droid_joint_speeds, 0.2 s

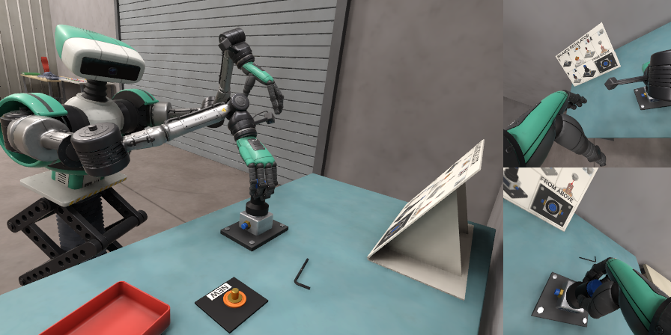R joints 104 16 -72 69 45 -102 78, 677 -89 115, 0 0 -100, 82 -58 0, 26, tips 17 30 123, 21 69 125, 4 73 126, -13 65 122, -28 67 109. L joints 105 19 -39 82 47 -115 37, 598 118 296, 0 0 -100, -100 0 0, 96, tips 15 12 123, 21 -106 124, 4 -106 125, -13 -107 122, -28 -104 102. Torso joints 155. Camera 849 -761 399, -27 91 -31, 95 31 7

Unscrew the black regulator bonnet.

[0.01, 0.27, -0.05, 0.30, 0.20, 0.38, -0.54, 0.89, -0.001, -0.021, 0.010, 0.001, 0.014, 0.005, 0.000, 0.009, 0.000, 0.000, 0.000, 0.000, 0.000, 0.000, 0.000, 0.02, 0.00, 0.00, -0.02, 0.00, 0.00, -0.01, 0.00, 0.000, 0.000, 0.000, 0.000, 0.000, 0.000, 0.000, 0.000, 0.000, 0.000, 0.000, 0.000, 0.000, 0.000, 0.000, -0.004]
